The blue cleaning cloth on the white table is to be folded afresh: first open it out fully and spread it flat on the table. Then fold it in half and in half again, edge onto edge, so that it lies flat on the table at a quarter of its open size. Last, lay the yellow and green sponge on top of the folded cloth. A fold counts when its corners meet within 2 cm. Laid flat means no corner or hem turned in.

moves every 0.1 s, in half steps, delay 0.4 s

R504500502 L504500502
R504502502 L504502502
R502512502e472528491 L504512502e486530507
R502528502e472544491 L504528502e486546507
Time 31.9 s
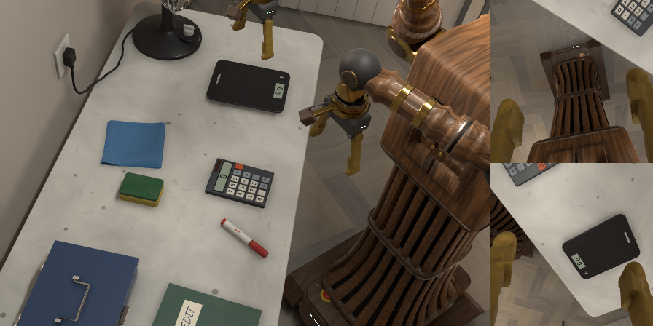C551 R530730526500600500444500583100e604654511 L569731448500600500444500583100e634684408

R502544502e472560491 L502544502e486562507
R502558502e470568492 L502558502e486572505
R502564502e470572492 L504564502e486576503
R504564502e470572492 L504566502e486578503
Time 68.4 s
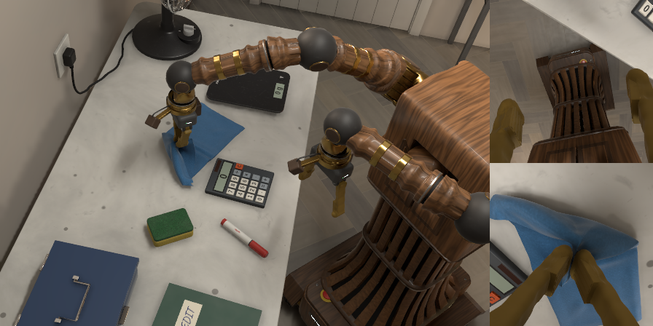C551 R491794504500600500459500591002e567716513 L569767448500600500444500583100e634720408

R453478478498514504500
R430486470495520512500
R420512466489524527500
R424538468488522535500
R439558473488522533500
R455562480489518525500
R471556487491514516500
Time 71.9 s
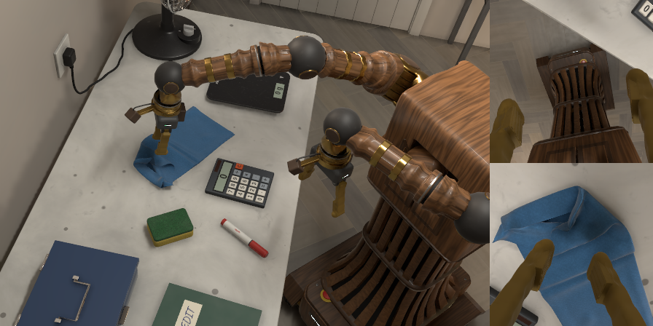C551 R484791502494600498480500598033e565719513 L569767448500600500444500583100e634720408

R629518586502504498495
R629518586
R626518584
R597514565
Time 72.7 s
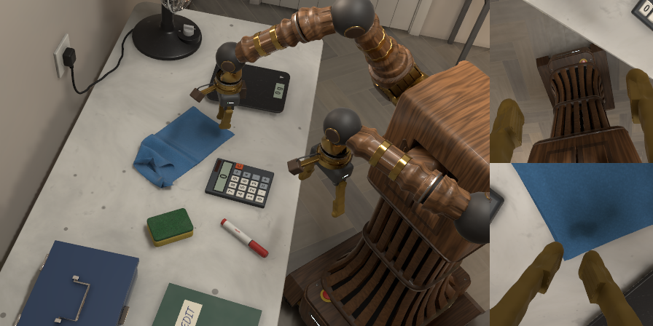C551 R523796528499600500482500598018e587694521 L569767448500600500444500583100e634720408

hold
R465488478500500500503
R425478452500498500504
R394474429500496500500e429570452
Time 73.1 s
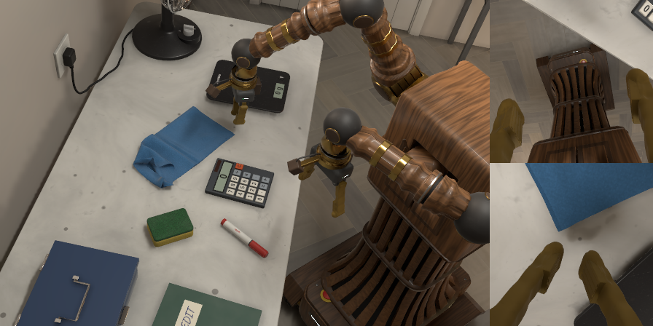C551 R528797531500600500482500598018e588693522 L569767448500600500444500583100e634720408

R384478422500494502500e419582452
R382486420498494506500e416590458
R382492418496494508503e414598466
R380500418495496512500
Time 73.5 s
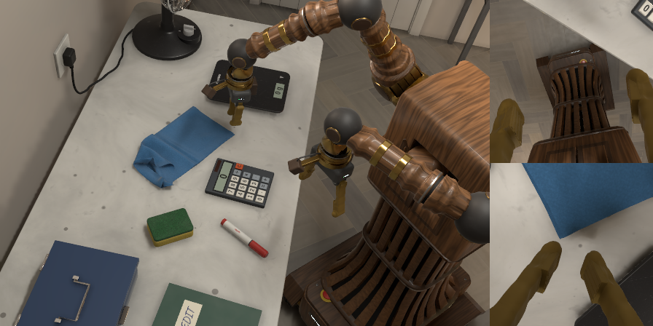C551 R518795525500600500481500598022e584697519 L569767448500600500444500583100e634720408

R382506420495496512500
R390508426495496512500
R400508431497496512500
R423508446497498510500
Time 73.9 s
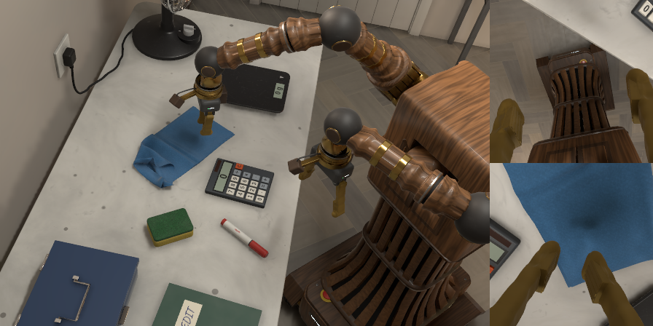C551 R501793513498600500478500598025e573708514 L569767448500600500444500583100e634720408

R454506468
hold
R500500500498500504500
hold
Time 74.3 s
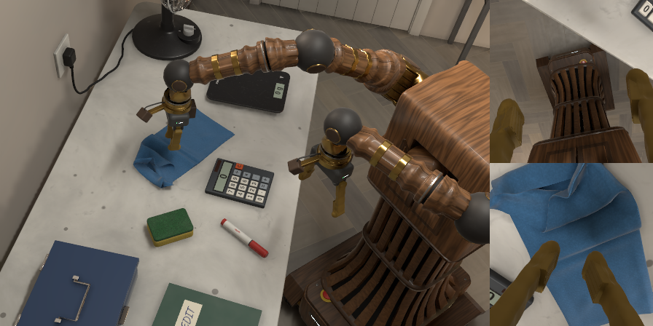C551 R482794501493600498476500597025e562724513 L569767448500600500444500583100e634720408

hold
R498524498498506506496
R488546495496510508500
R488558495496510508500
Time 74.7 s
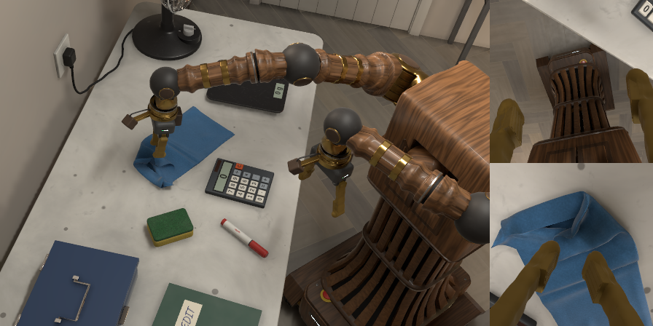C551 R477795498490600497476500597025e560728513 L569767448500600500444500583100e634720408

R496548498
R504528500
hold
hold
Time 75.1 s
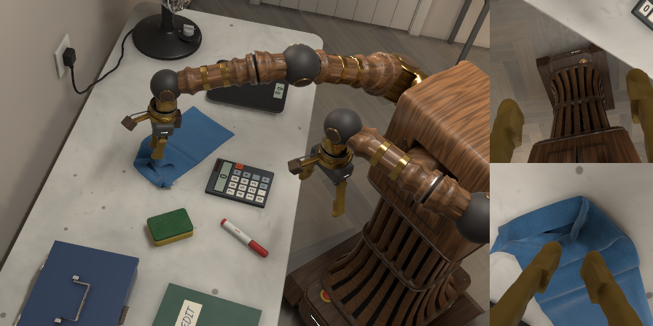C551 R475799497488599497479500598021e559731513 L569767448500600500444500583100e634720408

R510500503498500500490
R510498503498500500490
R510498503500500500491
R510498503500500500495
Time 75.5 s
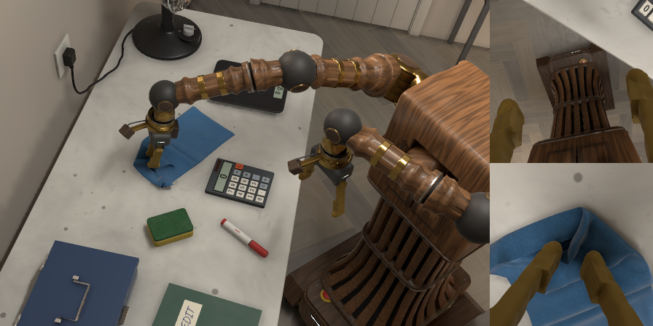C551 R474804497486599496481501598021e558733512 L569767448500600500444500583100e634720408

R510498503500500500495
R510498503500500500495
hold
hold
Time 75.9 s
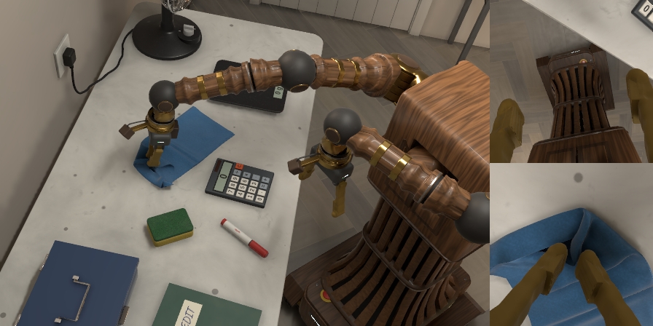C551 R474804497486599496481501598006e558733512 L569767448500600500444500583100e634720408

hold
hold
hold
hold
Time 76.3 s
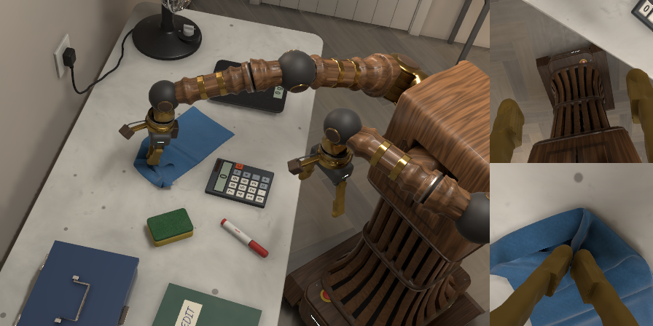C551 R474804497486599496481501598001e558733512 L569767448500600500444500583100e634720408

hold
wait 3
R500472504498500506500
R492442504497500512500
R484410505495500518500
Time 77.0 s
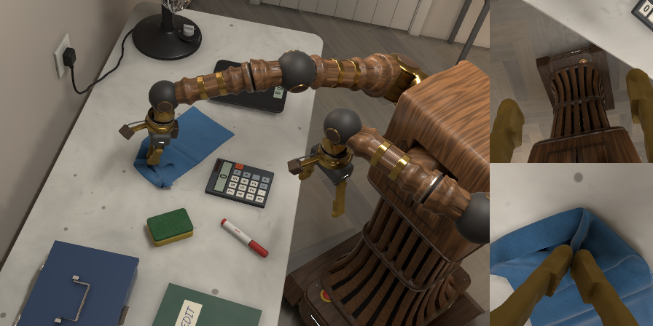C551 R474804497486599496481501598001e558733512 L569767448500600500444500583100e634720408

R478402503493500522500
R464424504491500528500
R454458504492500530500
R464486506493500524500
R482496503
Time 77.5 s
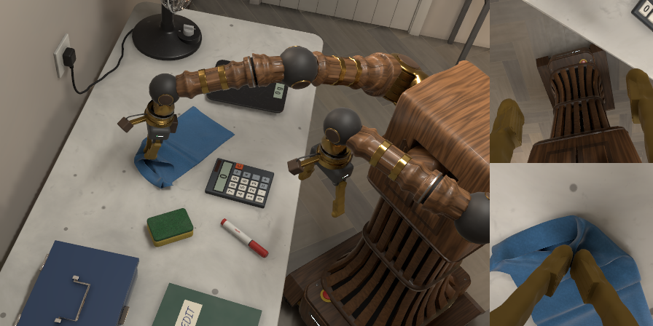C551 R472795497480598494481502598001e560728514 L569767448500600500444500583100e634720408

hold
hold
R508500504500500502500
R508500504
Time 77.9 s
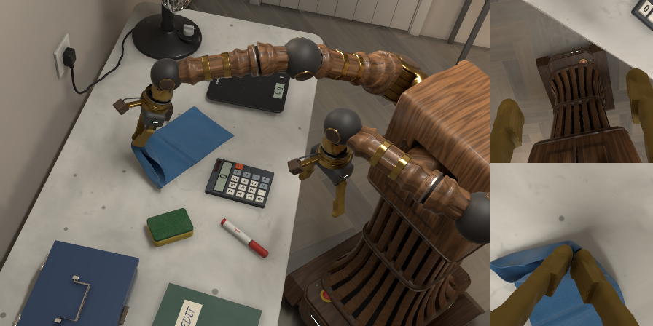C551 R464788497467594491480503598001e560726515 L569767448500600500444500583100e634720408

hold
hold
hold
hold
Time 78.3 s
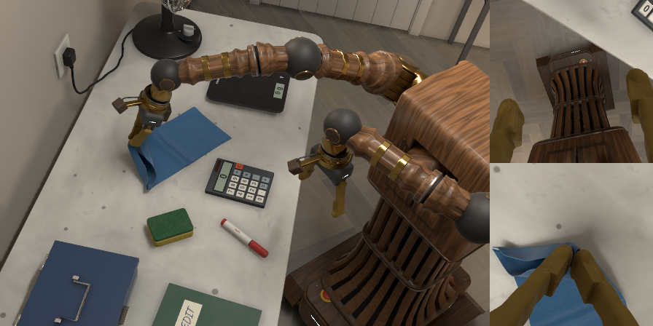C551 R463788497464593491480503598001e560726515 L569767448500600500444500583100e634720408

hold
hold
hold
hold
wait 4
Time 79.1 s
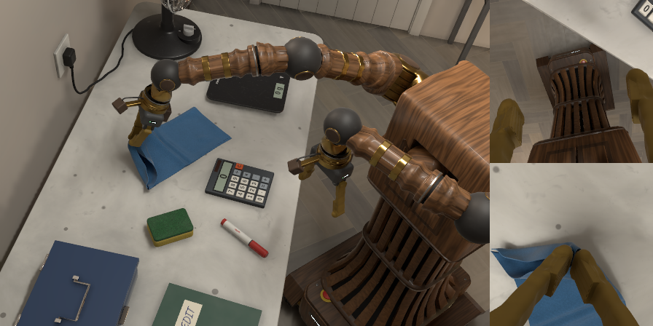C551 R463788497464593491480502598001e560726515 L569767448500600500444500583100e634720408

hold
hold
hold
hold
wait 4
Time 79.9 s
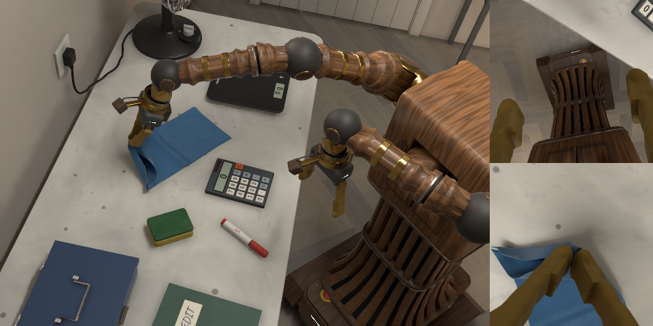C551 R463788497464593491480502598001e560726515 L569767448500600500444500583100e634720408

hold
hold
hold
hold
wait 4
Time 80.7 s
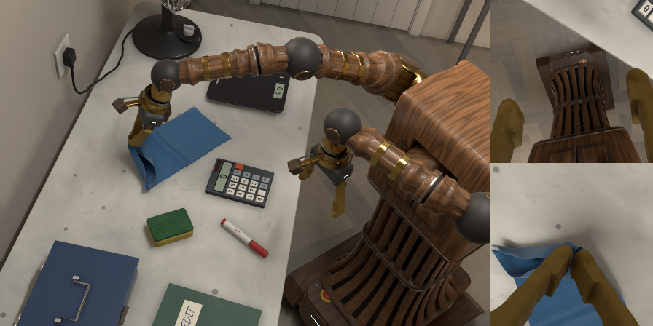C551 R463788497465593491480502598001e560726515 L569767448500600500444500583100e634720408

hold
hold
hold
hold
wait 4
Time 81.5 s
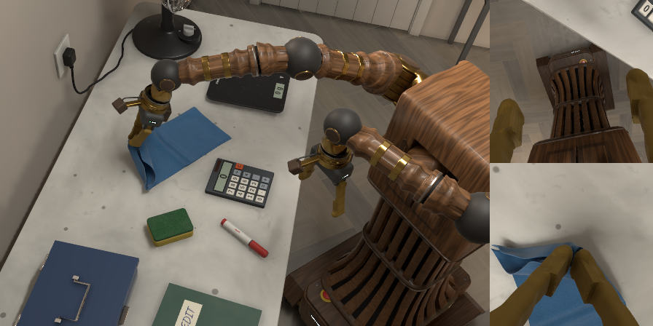C551 R463788497464593491480502598001e560726515 L569767448500600500444500583100e634720408

R479522511497502514500
R449546519495502526500
R435568523492504530500
R441574521492506530500
R459566516491508524500
R475554513493508520500
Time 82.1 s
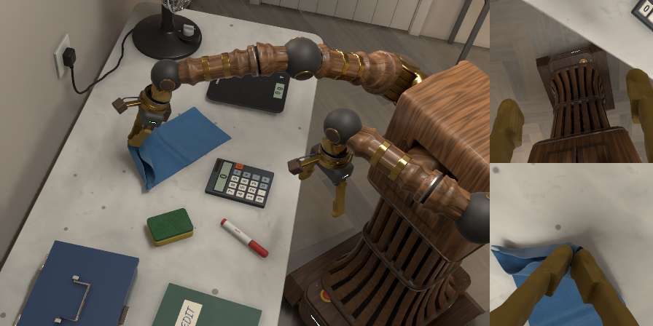C551 R461789497462592490481502598001e559728516 L570767448500600500444500583100e634720408

R489534511
hold
R506502504498502504500
hold
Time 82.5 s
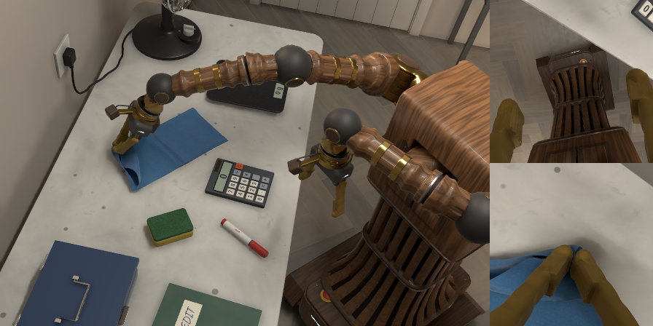C551 R451801500448585488483504599001e555736517 L569767448500600500444500583100e634720408

R508498504
hold
hold
hold
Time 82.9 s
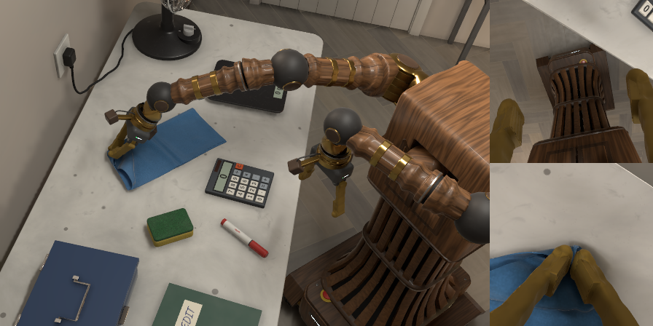C551 R449804500444582488485505599001e555737518 L569767448500600500444500583100e634720408

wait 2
R510498505500500500540
R510498505500500500540
R508498504500500500539
R508496504
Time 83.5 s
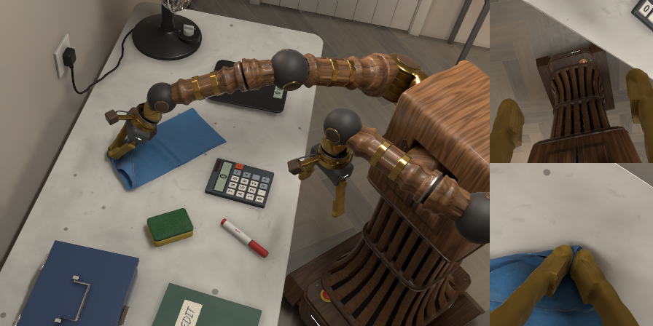C551 R449804500444582488485505599001e555737518 L569767448500600500444500583100e634720408

hold
hold
R510494505
R510472503
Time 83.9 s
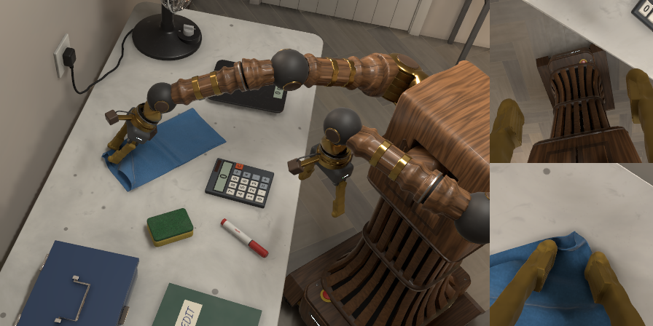C551 R449804500444582488485505599044e555737518 L569767448500600500444500583100e634720408

R514444505498500500495
R537428510501502488500
R567432519504502470493
R606452529510506451500e507492490
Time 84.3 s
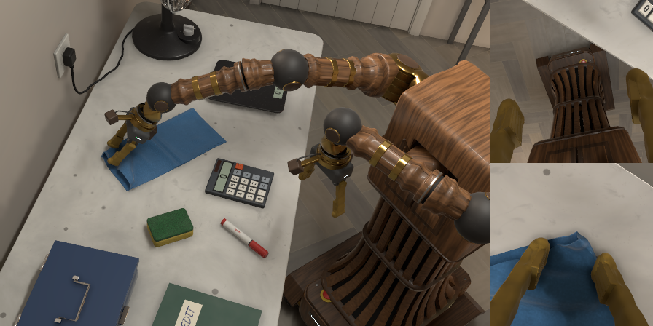C551 R449804500444582488485505599044e555736518 L569767448500600500444500583100e634720408

R634470537511508441496
R650488542509510445500
R654500544506512458495 L504498502
R655510548504512466500
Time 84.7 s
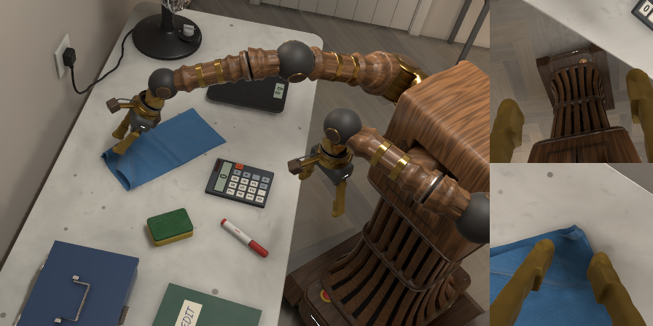C551 R459793503458591491487504599032e558728518 L569767448500600500444500583100e634720408

R655514548505512472496
R653516548505512474500e547454480
R653516548505514474496e545462480
R653516548505514474500e541468482
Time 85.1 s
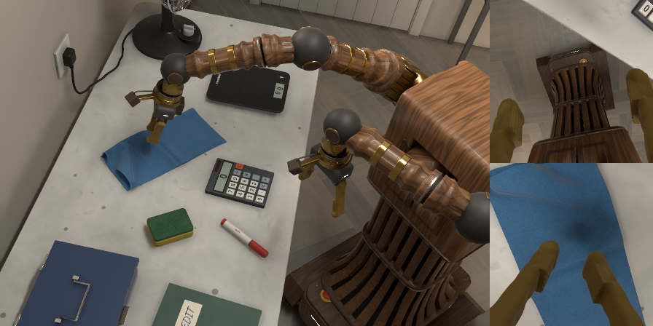C551 R480793509478597495494503600026e567715515 L569767448500600500444500583100e634720408

R649516546503514474500e537472486
R612512536
R567506521501506488500
R529502511502502494500
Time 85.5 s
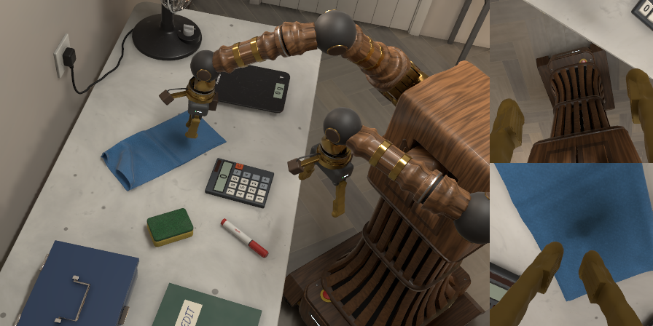C551 R503795517491600499501501600018e578703514 L569767448501600500444500583100e634720408

hold
hold
hold
R494530500500504500500
